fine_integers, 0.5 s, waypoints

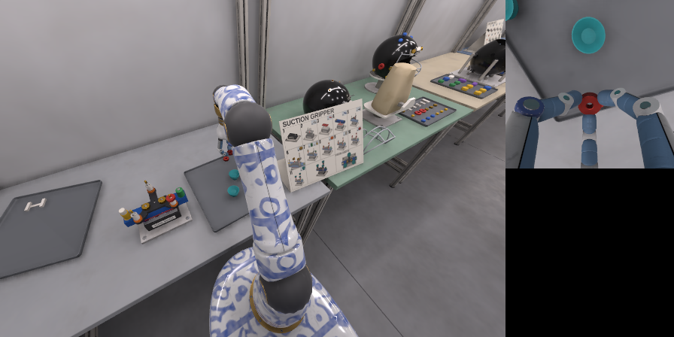R 596 -113 104, 0 0 -100, 73 68 0, 23, tips 0 -19 145, 17 10 146, -17 9 145. Base. Head -30 47. Camera 9 111 656, 59 -34 -73, -50 -87 0
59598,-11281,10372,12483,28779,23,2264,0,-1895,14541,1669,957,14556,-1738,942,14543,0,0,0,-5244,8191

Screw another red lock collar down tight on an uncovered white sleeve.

58300,-3842,14587,3201,31286,28,817,0,-1252,14318,713,446,14123,-845,526,14143,2,-1,0,-5241,8194
